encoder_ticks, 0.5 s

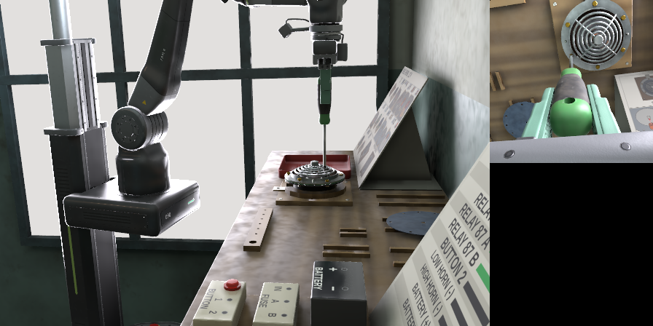R joints 3 33 61 0 87 166, 604 -95 238, 0 0 -100, -18 98 0, 31. Torso joints 424. Base. Camera 893 -1253 378, -38 90 -23, 93 38 -4
2083,2420,2739,2047,3033,3942,31,424,0,0,2048

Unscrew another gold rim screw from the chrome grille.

2082,2429,2748,2046,3015,3942,21,424,0,0,2048
